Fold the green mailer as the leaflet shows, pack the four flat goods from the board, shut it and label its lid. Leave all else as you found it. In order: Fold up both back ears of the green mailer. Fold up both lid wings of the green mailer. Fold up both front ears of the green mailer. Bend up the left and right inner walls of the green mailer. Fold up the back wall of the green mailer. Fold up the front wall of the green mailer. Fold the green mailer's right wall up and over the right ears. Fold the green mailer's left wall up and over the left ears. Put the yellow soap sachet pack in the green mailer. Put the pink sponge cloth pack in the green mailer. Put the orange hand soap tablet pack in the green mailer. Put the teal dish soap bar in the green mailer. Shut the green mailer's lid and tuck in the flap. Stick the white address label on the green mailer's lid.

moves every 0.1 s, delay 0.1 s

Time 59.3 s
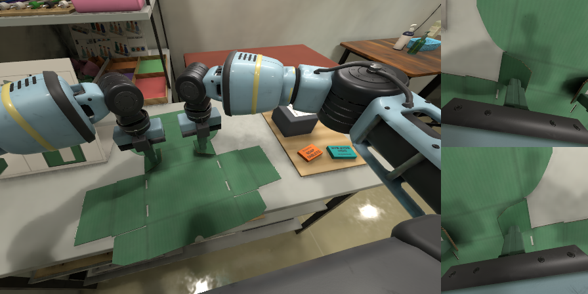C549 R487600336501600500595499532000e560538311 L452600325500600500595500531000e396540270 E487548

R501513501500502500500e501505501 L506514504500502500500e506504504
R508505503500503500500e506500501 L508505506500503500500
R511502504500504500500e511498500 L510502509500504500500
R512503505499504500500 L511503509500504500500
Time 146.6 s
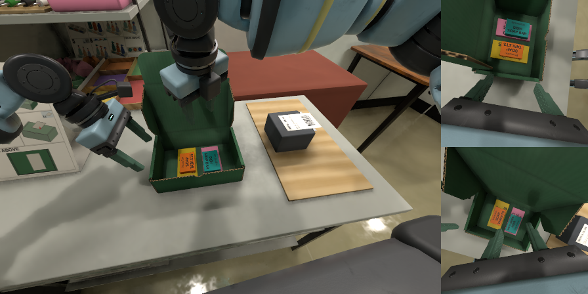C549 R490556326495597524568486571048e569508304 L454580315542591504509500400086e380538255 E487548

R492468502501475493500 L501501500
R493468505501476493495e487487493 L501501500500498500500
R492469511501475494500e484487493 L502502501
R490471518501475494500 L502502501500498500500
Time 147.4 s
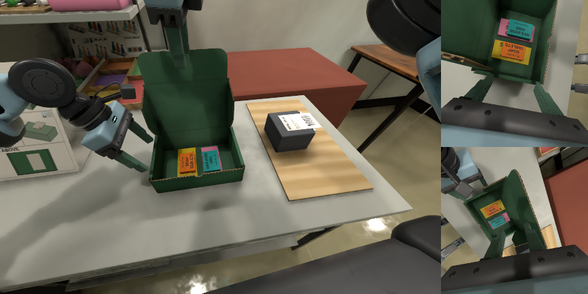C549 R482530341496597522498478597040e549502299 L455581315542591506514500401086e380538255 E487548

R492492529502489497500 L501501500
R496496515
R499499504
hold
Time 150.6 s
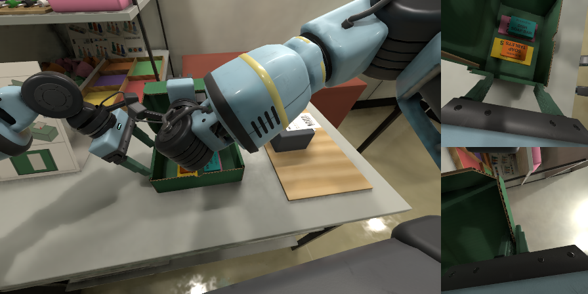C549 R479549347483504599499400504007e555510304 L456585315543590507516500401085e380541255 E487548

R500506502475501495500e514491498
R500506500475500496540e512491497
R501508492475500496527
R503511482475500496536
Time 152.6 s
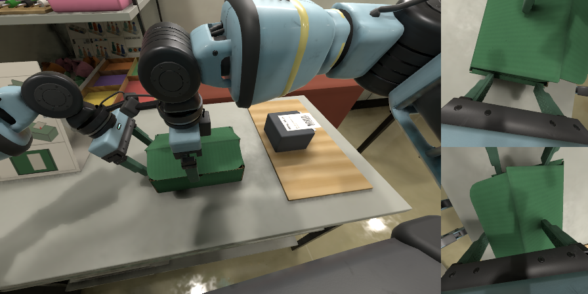C549 R485575309498599515484485598108e563517308 L455585315543590507516500401085e380541255 E487548

R497509519505500501500e498504501
R496510521e498507502
R496512522498501500500
R497512520496501499497
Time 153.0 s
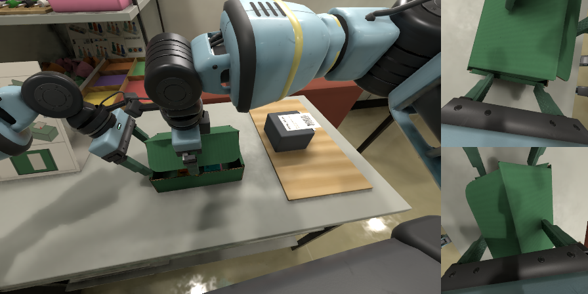C549 R484577316496597523484476596109e563518308 L455585316543590507516500401085e380541256 E487548

R498511514498500499500
R499511510499500499490
R500508504497500499490
R501507497493500499500
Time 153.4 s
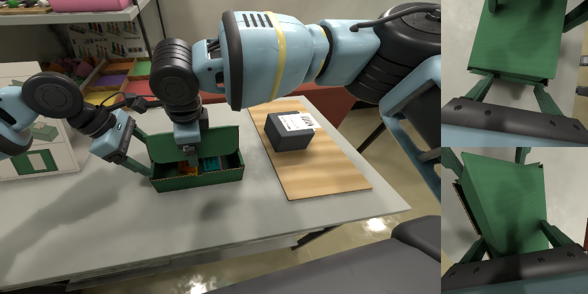C549 R483580323497597523484477596100e562521309 L456586316543590507516500401085e380541255 E487548

R501506495
R501507496495500499495
R501507497495500498500
hold
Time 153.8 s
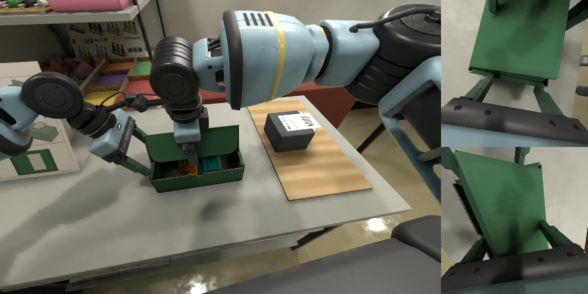C549 R483580322497598521484478596100e562521309 L456586315543590507516500401085e380541255 E487548

hold
R501509494490499498500
R501511490485499497514
R502513486482499496504
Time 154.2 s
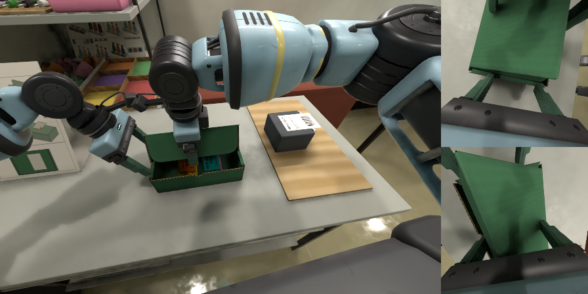C549 R483580322497598519484481597101e562521309 L455586316543590507516500401085e380541255 E487548

R502514484480499496500
R503514481482499496500
R503513482487500498500e498510502
R502511489498500500500e502503501
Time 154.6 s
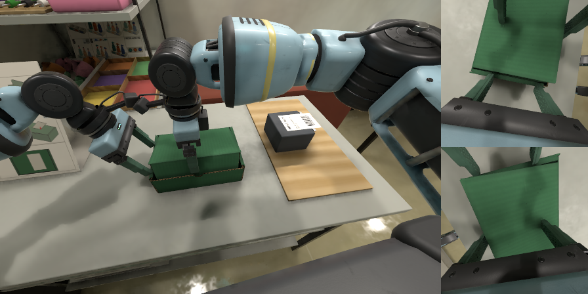C549 R484583316501600501483499599106e561525310 L456586315543590507516500401085e380541255 E487548

R501511496507500501481e503497499
R499508503508500501500 Le500502501
R499505509
R498506512502500500500
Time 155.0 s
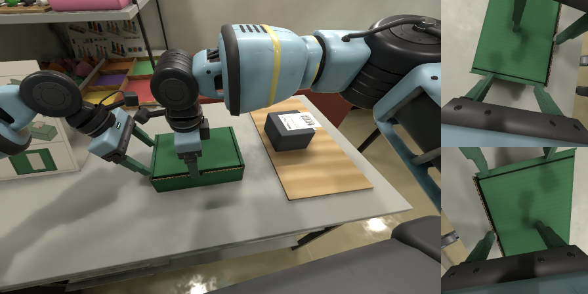C549 R484584314500600505483495598088e561524310 L455585316543590507516500401085e380540256 E487548

R499506507502500500500
hold
hold
R501493500504501500517 L500507499
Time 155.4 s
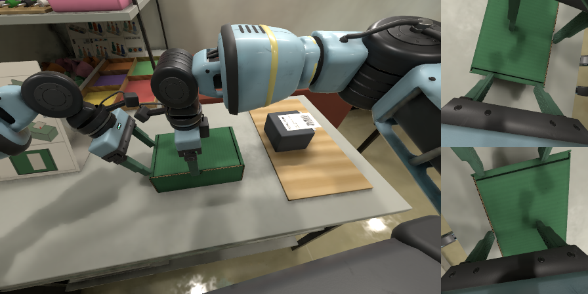C549 R484585315499600505483495598088e561524310 L456585316543590507516500401085e380540256 E487548

R504480497506500501515 L500505499
R515469502506493502500 L500503499
R529467512505486501496 L500501499
R543474521504480501500 L500499499
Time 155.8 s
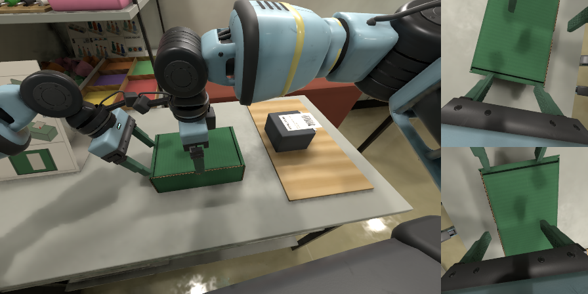C549 R489575315497599512476488596098e566520308 L456585315542590507516500401085e380540255 E487548

R551484524503475502496e558502493 L500496500
R555492526503473502500e563508489 L500494501
R556495526503473503496e560512485 L501495500
R555498525502473503500e556516482 L500496500
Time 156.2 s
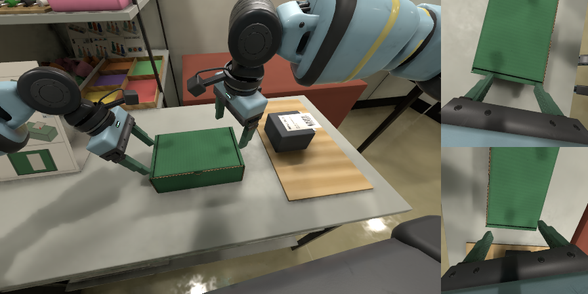C549 R511569326489598514443482581090e589520305 L456584315542591506516500401086e380539255 E487548

R555499524502472503495e551516479 L500495500
R555499524503472503500e546516477 L499495500
R554500524503473503496e539514477 L500495500
R554501524502473503500e532514479 L500495500500499500500
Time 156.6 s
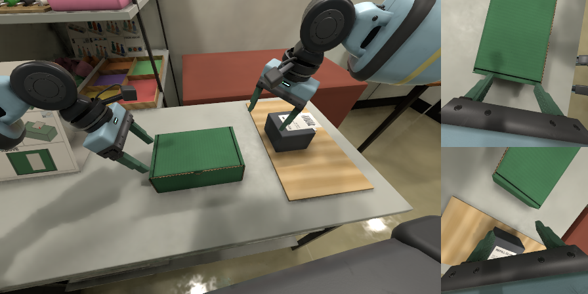C549 R535568336479597511417476551081e612527296 L455581315541591506516500401086e380538255 E487548

R555503524502473504496e526514481 L500495500
R555508524502473504500e520512484 L500496500
R553513523501473503496e513511490 L500496500
R553517523501473503500e507509494 L500494500
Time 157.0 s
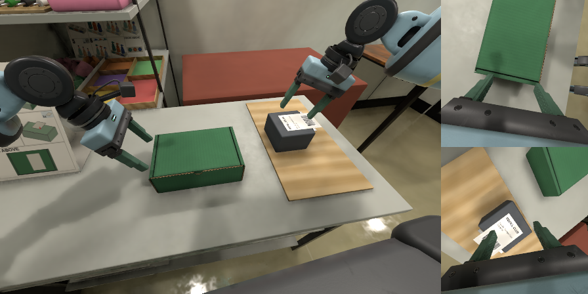C549 R559571347470595503406470514073e624533288 L456579315541591507517500401086e380537255 E487548

R549519520501476503500 L500496500
R531513512501485502500
L500500500
hold
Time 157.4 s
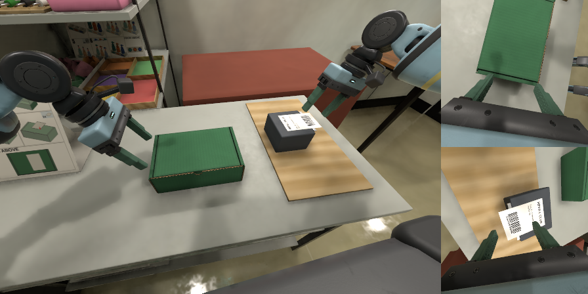C549 R576577353466594495407466487073e625536286 L456578315541591507517500401086e380536255 E487548

hold
R500500500500500500500
hold
R498504500 L500500500
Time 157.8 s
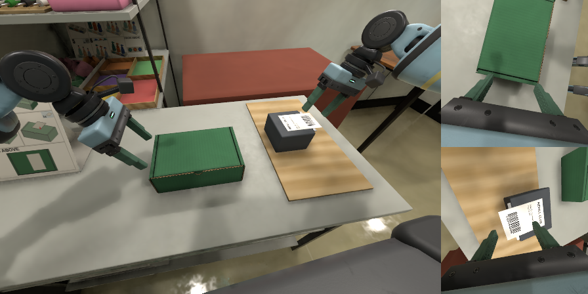C549 R576577353466594495407466487073e625536286 L456578315541591507517500401086e380536255 E487548

R493510499
R491515498
R491516497
R492511497
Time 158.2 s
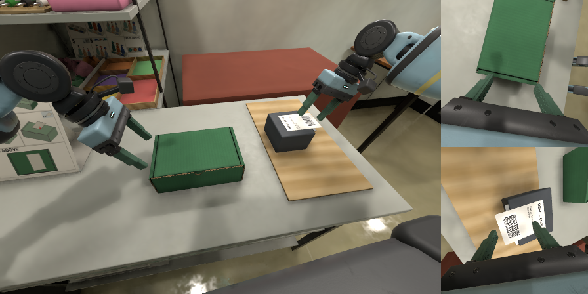C549 R573581353466594495407466487073e625538287 L456578315541591507517500401086e380536255 E487548

R492503498
R493496499
R495492499
R494489499
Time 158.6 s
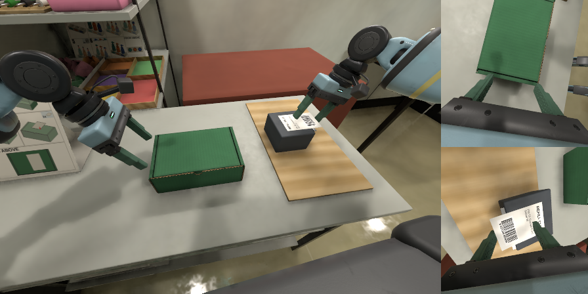C549 R570582352467594495407466487075e625539287 L456578315541591507517500401086e380536255 E487548

R492488499
R494488500
R494489500
R496492500500500500481
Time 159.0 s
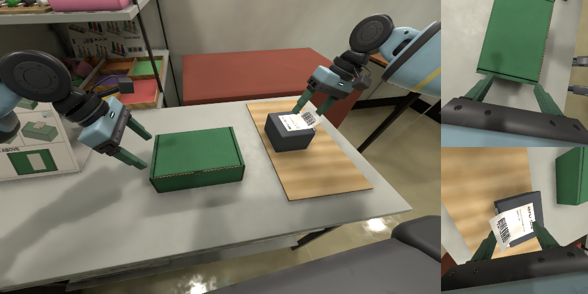C549 R567577352466594495407466487073e624537288 L456578315541591507517500401086e380536255 E487548

R498496500
R502499500500500500464
R505501501
R507503501500500500474
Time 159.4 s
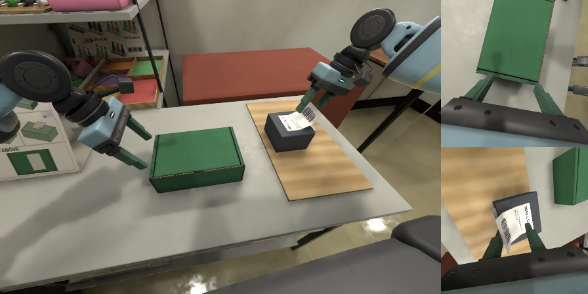C549 R568576352466594495407466487037e624537288 L456578315541591507517500401086e380536255 E487548

R507503501
R506502501500500500477
R506502501
R506503501
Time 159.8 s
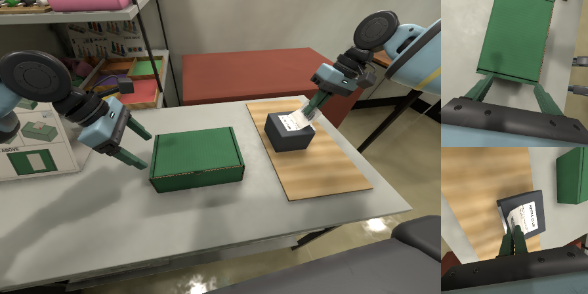C549 R571577352466594495407466487000e625537288 L456578315541591507517500401086e380536255 E487548

R505502500
R502497500e501494499
R499487500e499492500
R495476500e496491503
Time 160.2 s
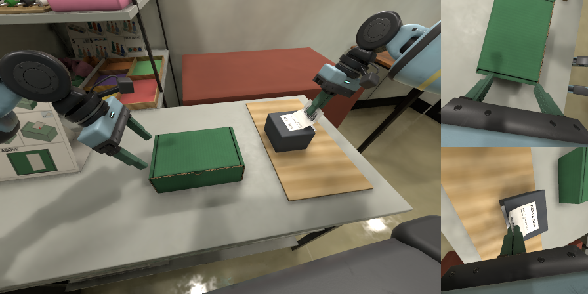C549 R572576352467594495407466487000e625536287 L456578315541591507517500401086e380536255 E487548

R490468499
R490472499
R494486499
hold
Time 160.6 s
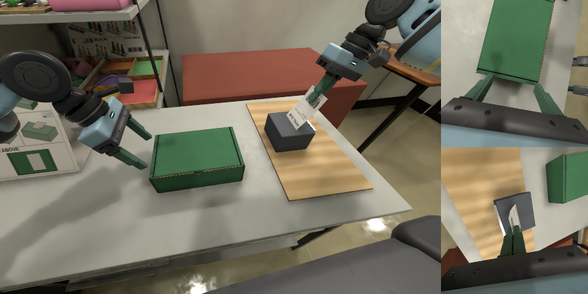C549 R569565352466594495407466487000e623532289 L456578315541591507517500401086e380536255 E487548

R500500500
hold
R489492497500506501500 L501499502500500501488
R471478490500516503500 L502499506500500504500
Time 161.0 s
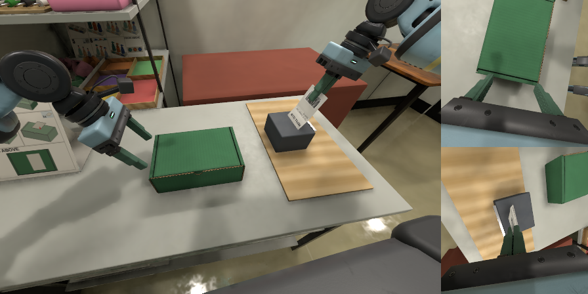C549 R568564352466594495407466488000e622532289 L456578315541591507517500401086e380536255 E487548

R456474485501523505500e502490496 L503499509500500506478
R449482483502528506500e501492498 L504498510500500506500
R447491482502530506500e498492500 L504498509499500505488
R446496483503530506500 L504498510500500505500
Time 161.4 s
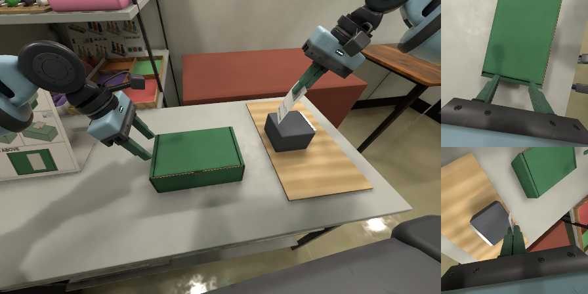C549 R549556345461591511411459520000e623530288 L457577319534594506517501401055e384534259 E487548

R447499483503530506500 L503500509500500506487
R448498483503529506500 L503496510500500506500
R450500483502529506500 L503498509499500505488
R450501483503529505500e466481519 L503499509500500505500
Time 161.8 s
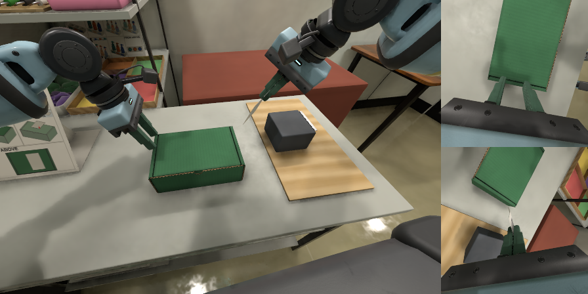C549 R526554338463587532431451553000e617525292 L459576323526596506517501401030e390531264 E487548

R450503483504529505500e455478521 L504499509500500506488
R449505482505530504500e443480523 L504498509500500506500
R450508482505530504500e432482521 L504499510500500505488
R451509482505530503500e423482515 L503499509499500505500
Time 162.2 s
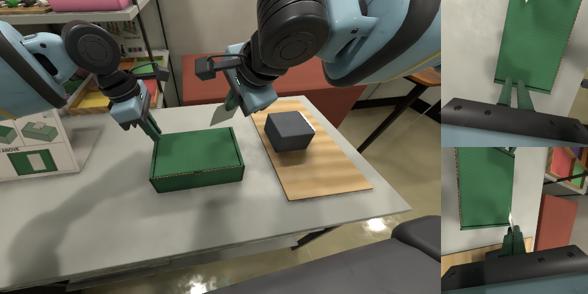C549 R504557331477583551463444574000e598517301 L460576327518598505516502401006e396529268 E487548

R459507484505526503500e431486508 L503498508500500505500
R478505491503514502500
hold
hold
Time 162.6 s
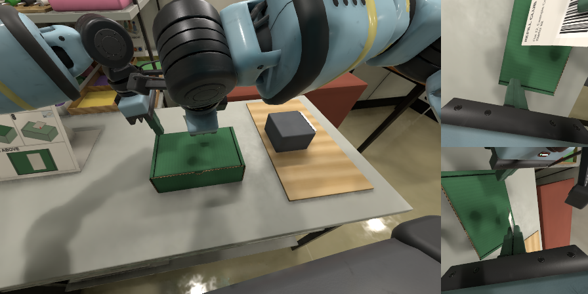C549 R490559325491579561487438578000e572511306 L461575329513599505516503401000e401527271 E487548

R501500500
R499503500500500500500
R499510502501500500500
R499517505503500500500
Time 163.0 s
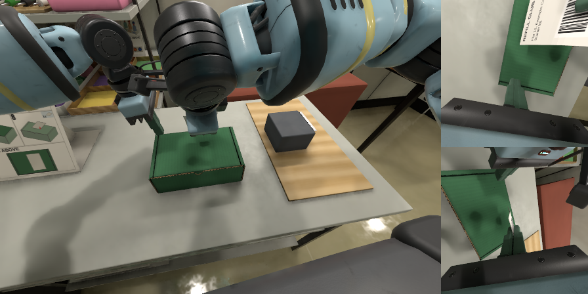C549 R490560326490578561487438577000e572512306 L461575329513599505516503401000e401527271 E487548

R499520505504500501500 L500500501
R500521500503500501500 L504500501
R502525490503500501500 L513501502
R503527484e494510503 L520502504
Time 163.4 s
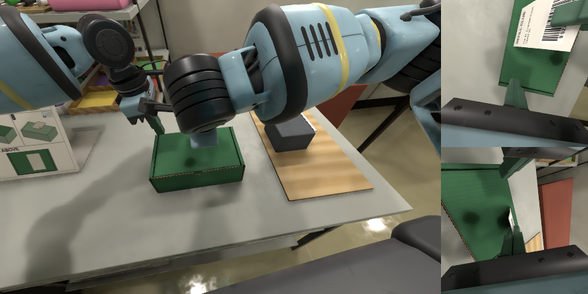C549 R490570325490575565488434574000e570517308 L464575330513599505516503401000e403527272 E487548

R502526485502500500500e493508503 L523503505
R501523490502500500500 L523504504
R501521492 L523506504
R501517494 L519505503
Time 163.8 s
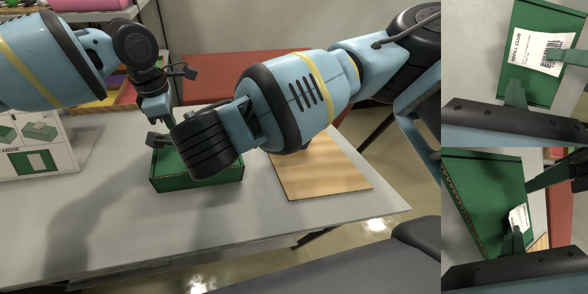C549 R491580321489573567488432572000e568521309 L472577331513599505516503401000e408528275 E487548

R501509497 L510502502
hold
L500500500
hold
R499500499 L505502500
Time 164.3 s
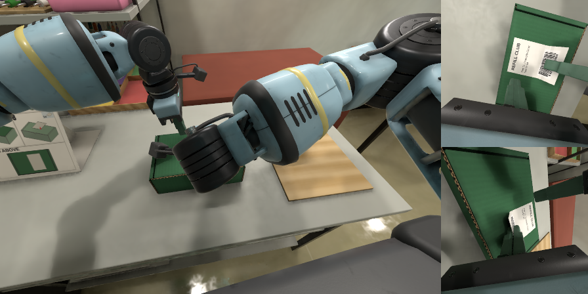C549 R491583320489573567488432572000e567523309 L476578332513599505516503401000e412528277 E487548

R499500496 L515507502
R499500495 L524511504e520503508
L528514505e525502509
R500500499 L524515504e522505508
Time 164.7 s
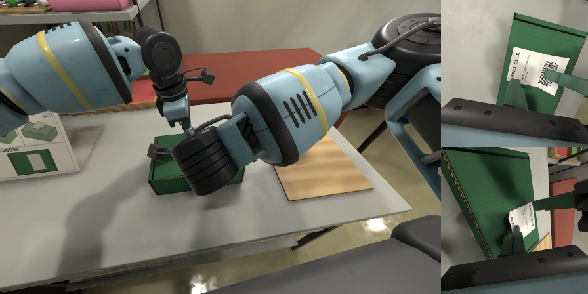C549 R491583318489573567488432572000e566523309 L482581333513599505516503401000e417529279 E487548

L513516502500500500500
L503514501
hold
hold
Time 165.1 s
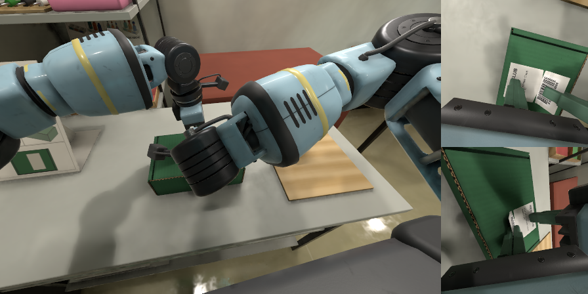C549 R491583318490573567488432572000e566524310 L488584334513599505516503401000e423531281 E487548

hold
R499495501500500500514
R499491501501500500510
R500481492501500500500
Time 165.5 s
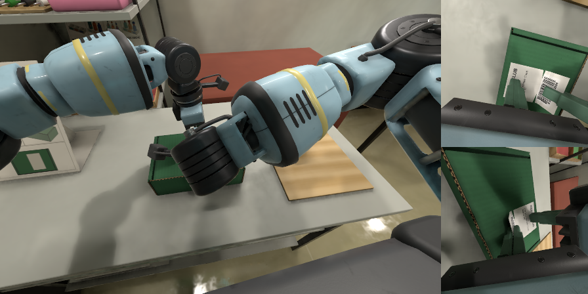C549 R491584318490574566488433573000e566524310 L488584334513599505516503401000e423531281 E487548

R506476480e502481496
R525482478495500499500e520484495 L500505499
R544490482491501498510e544492496 L500500498499500500514
R555493499489501498500e565500492 L500494492499500500512
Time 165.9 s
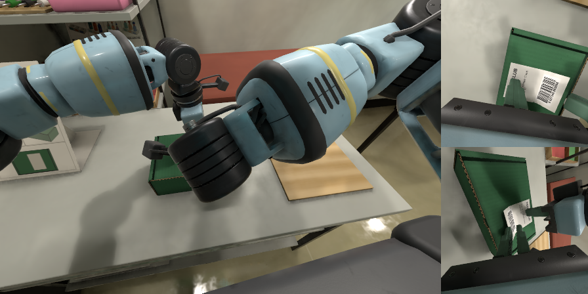C549 R495576312490575565488434574010e570518308 L488585334513599506516503401000e423531281 E487548

R558493517488500498522e576506484 L501488485500500500524
R556494527488500498500e575510478 L502491478
R554494531488500498526e564510474 L503498473500500500515
R551492530489500498500e553508473 L503504474
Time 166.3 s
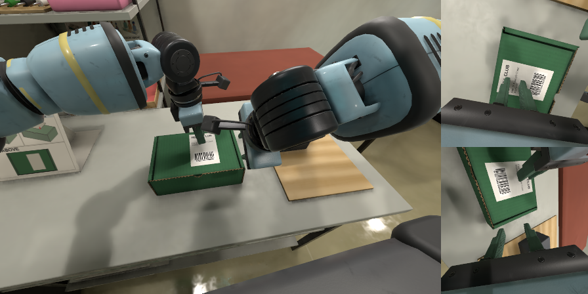C549 R519572316492585552486448584040e599520301 L489581328512599505516503401024e420528280 E487548

R546491525491500498500e541505475 L503508478
R528494514495500499500e522503485 L502513487
Re508502495 L500515496
R500500501 L499511500
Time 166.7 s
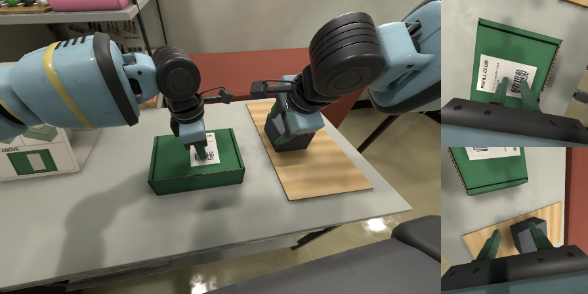C549 R537569326494591540485460590060e617523292 L490585319512599505516503401028e416529279 E487548

hold
hold
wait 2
R499501501
hold
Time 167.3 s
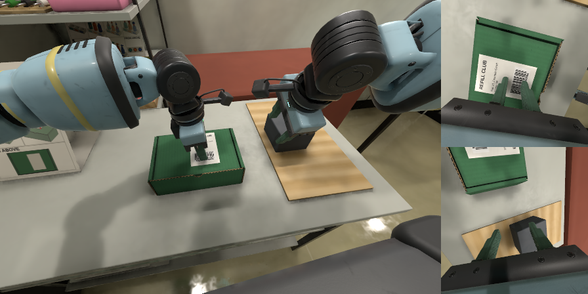C549 R537569326494591540485459590060e617523292 L490585319513599505516503401028e416529279 E487548

hold
hold
L497490499499500500504
L492472497499500500508
L478465492
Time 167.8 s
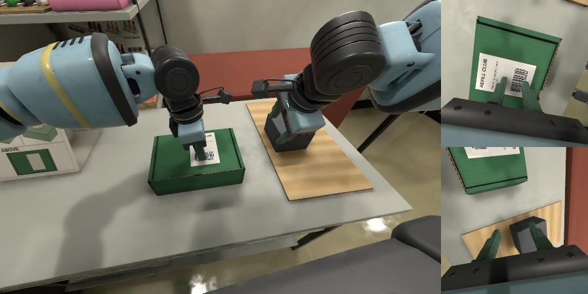C549 R537570326494591540485460590060e617523291 L489582319513599505516502401036e415529278 E487548

L463473486500500500508e467485482
R499500500 L454480483
L451484481500501500508
L450485481
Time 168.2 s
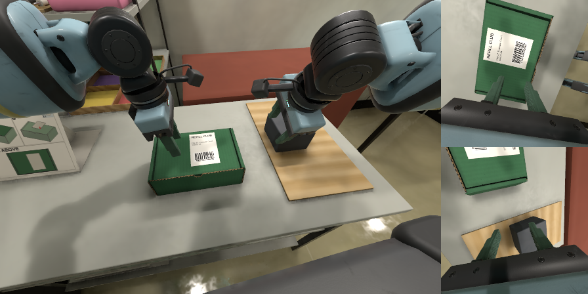C549 R537569326494591540485459590060e617523292 L470570312513599505516503401052e398523268 E487548

L451485481500500500508e462497469
L451485481e464496466
R500500500 L455487482e469497467
L472492489e482500480
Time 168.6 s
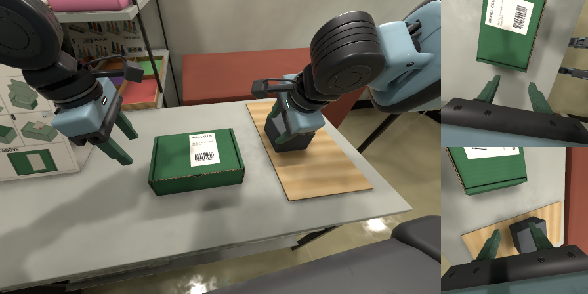C549 R537570326494591540485459590060e617523292 L452564305513599506516503401060e385522258 E487548

L491497496
L500500500
hold
hold
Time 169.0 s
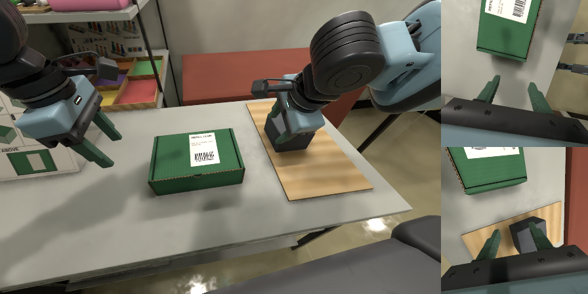C549 R537570326494591540485459590060e617523292 L447563303513599505516503401060e380522252 E487548

hold
hold
hold
hold
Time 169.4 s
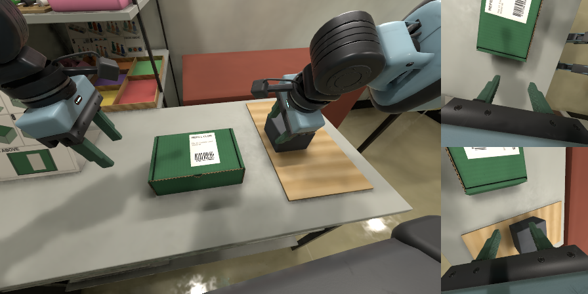C549 R537570326494591540485459590060e617523292 L447563303513599505516503401060e381522252 E487548

hold
hold
hold
hold
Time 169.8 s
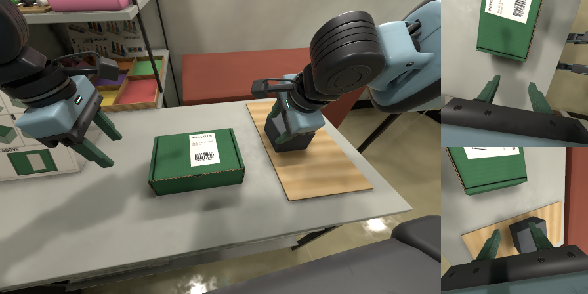C549 R537570326494591540485459590060e617523292 L447563303513599505516503401060e381522252 E487548

done
